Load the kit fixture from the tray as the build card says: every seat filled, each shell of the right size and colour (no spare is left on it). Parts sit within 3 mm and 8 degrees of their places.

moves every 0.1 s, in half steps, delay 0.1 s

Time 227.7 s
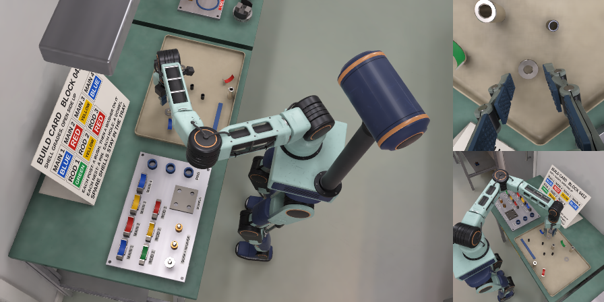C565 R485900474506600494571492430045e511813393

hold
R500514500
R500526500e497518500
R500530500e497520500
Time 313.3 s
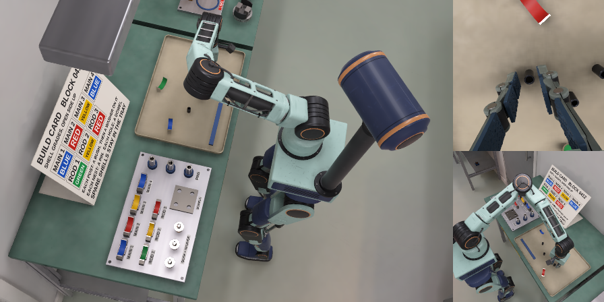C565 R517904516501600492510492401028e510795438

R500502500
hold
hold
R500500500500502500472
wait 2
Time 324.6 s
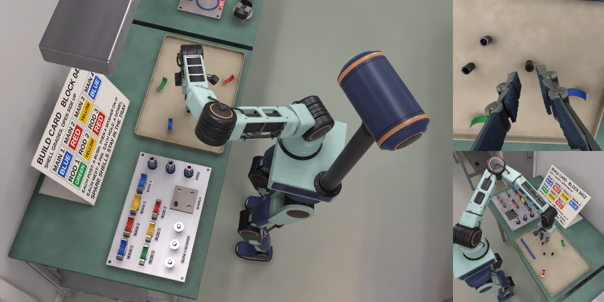C565 R502896476501600492510492401026e517788399

R501506499500500500500
hold
hold
R501512501500500500504
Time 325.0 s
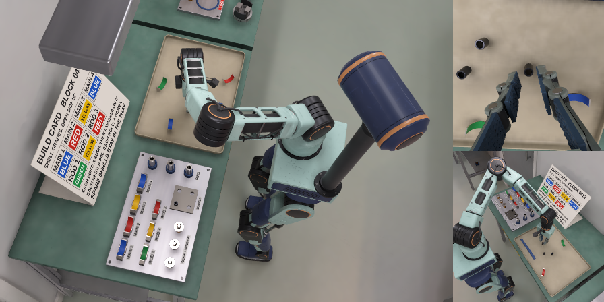C565 R502898476501600492510492401026e517789399

R503526500
R501528501
R500524500500500500497
R500516500
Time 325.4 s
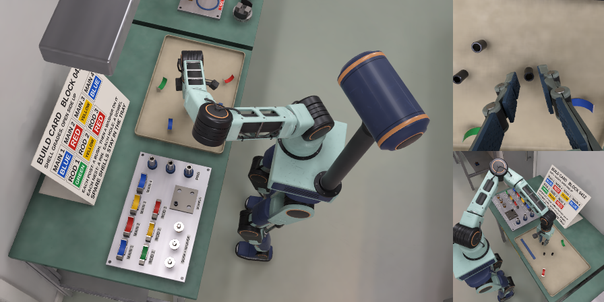C565 R502902476501600492510491401030e515791400

R500510500
R501504501
hold
hold
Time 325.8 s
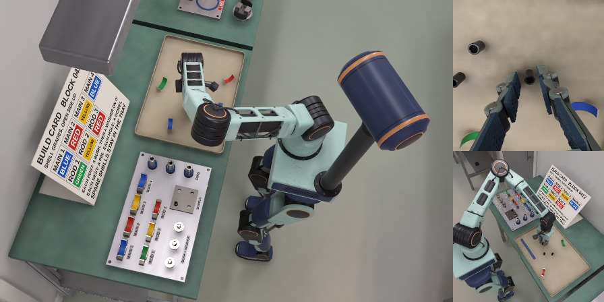C565 R502905476501600492510492401027e515792401

hold
R500500500500500500473
hold
hold
hold
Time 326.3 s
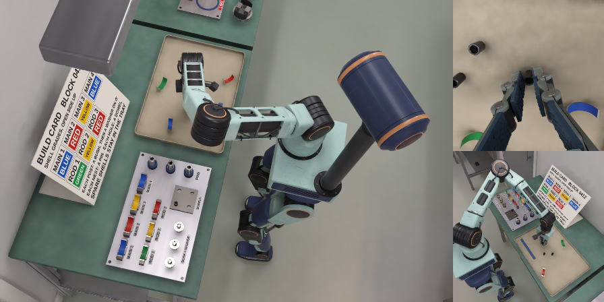C565 R502905476501600492510492401013e515792401

hold
hold
R500494500
R500484500e503498494
R503472500
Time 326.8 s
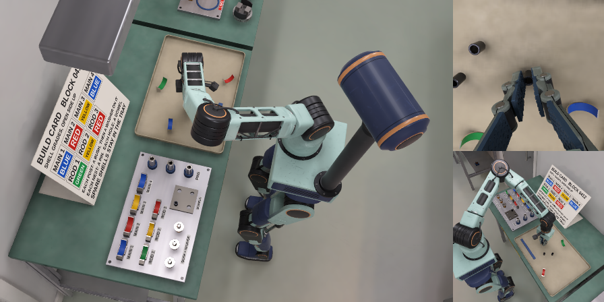C565 R502905476501600492510492401013e515792401

R503462500
R500462500
R499468499
R497478500
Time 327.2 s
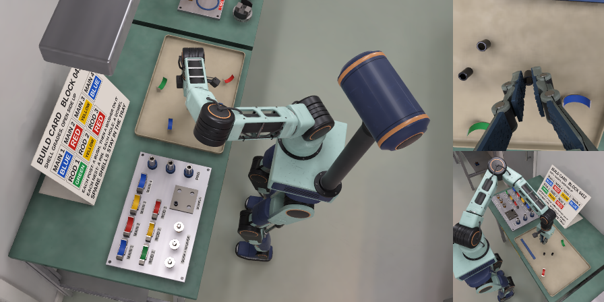C565 R503897476501600492510492401013e517789399

hold
hold
hold
hold
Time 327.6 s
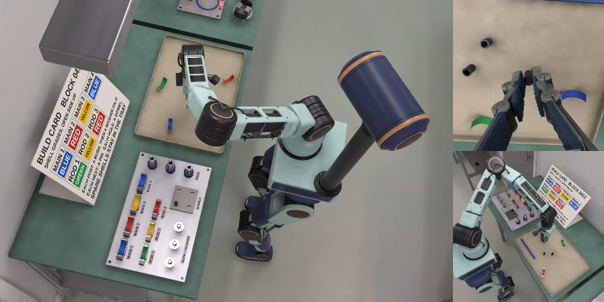C565 R503895476501600492510492401013e518787399

R501490499
R501482496
R506480486
R512486475
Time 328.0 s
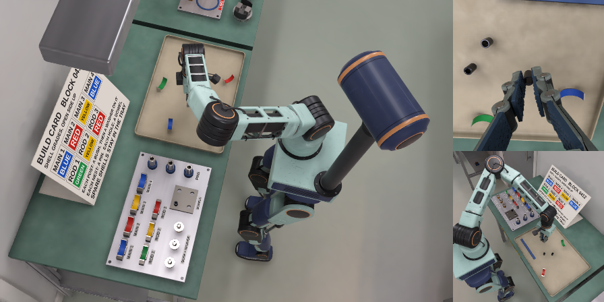C565 R503892475501600492510492401013e519786398

R525494454497500500500
R535500433
R538500416496500499500e545486434
R534498406
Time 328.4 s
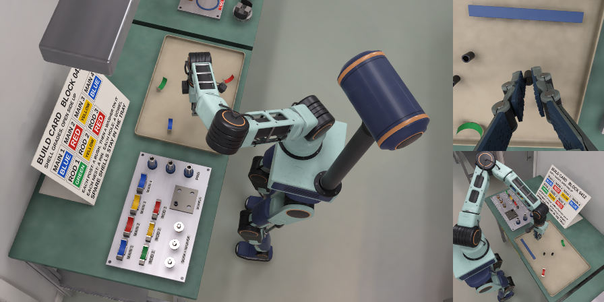C565 R509891463500600490510490401013e525782390

R533498404494500497500
R531498403
R528498400494500497500
R524502396494500497500e576494438
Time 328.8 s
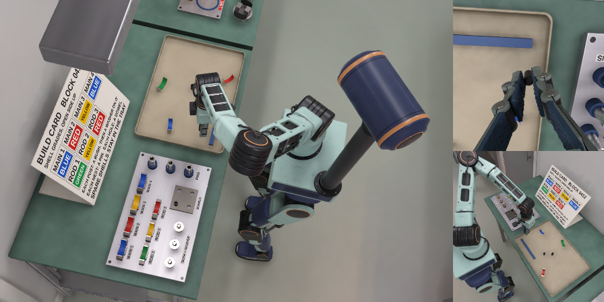C565 R516890442501599488510488401013e539778375

R516500393493500498500e580498439
R505498390
R495498391494500500500
R488502392
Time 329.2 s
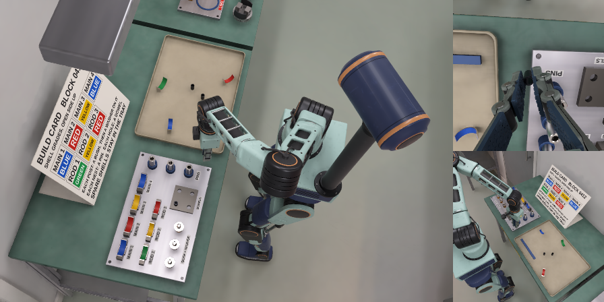C565 R518890419502599485510485402013e557778361

R480504394493500498500
R475502399e540512478
R465502403494500500500e529516481
R460504413494500500500e514516486
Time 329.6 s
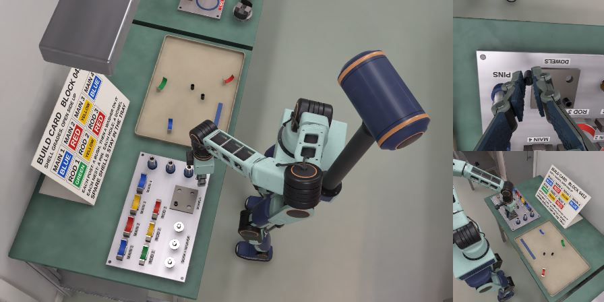C565 R513891396503598482510482402013e570779355

R464502429494500500500e504512493
R468502447e500510494
R481514469496500501500e494510494
R489526486
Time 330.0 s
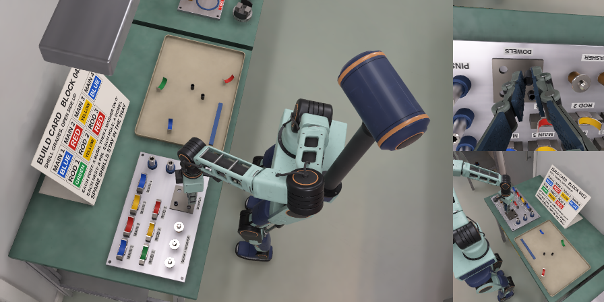C565 R506891382503598480510480403013e572782352

R496526496
R499522499
R501514501
R500506500
